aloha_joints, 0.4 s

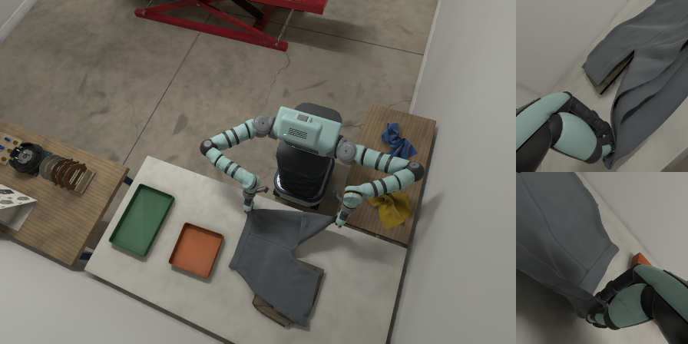R joints 102 69 -71 123 -146 96 -129, 548 -140 83, 0 0 -100, 100 1 0, 0, tips 13 32 105, 18 43 105, 3 41 105. L joints 91 110 -56 138 105 -80 83, 462 296 133, -1 0 -100, -100 -1 1, 0, tips 15 -29 105, 18 -42 106, 3 -38 105. Torso joints 110. Base. Camera 813 173 1580, -30 -22 -93, -38 92 -10
[1.588, 1.927, -0.977, 2.415, 1.833, -1.389, 1.451, 0.00, 0.015, -0.029, 0.105, 0.018, -0.042, 0.106, 0.003, -0.038, 0.105, 1.786, 1.207, -1.238, 2.151, -2.553, 1.680, -2.251, 0.00, 0.013, 0.032, 0.105, 0.018, 0.043, 0.105, 0.003, 0.041, 0.105, 0.110, 0.000, 0.000, 0.000]

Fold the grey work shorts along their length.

[1.628, 1.921, -0.932, 2.337, 1.916, -1.434, 1.385, 0.00, 0.018, -0.064, 0.086, 0.015, -0.020, 0.093, 0.005, -0.026, 0.098, 1.827, 1.197, -1.232, 2.124, -2.548, 1.701, -2.267, 0.00, 0.018, 0.069, 0.084, 0.016, 0.022, 0.093, 0.004, 0.030, 0.098, 0.110, 0.000, 0.000, 0.000]
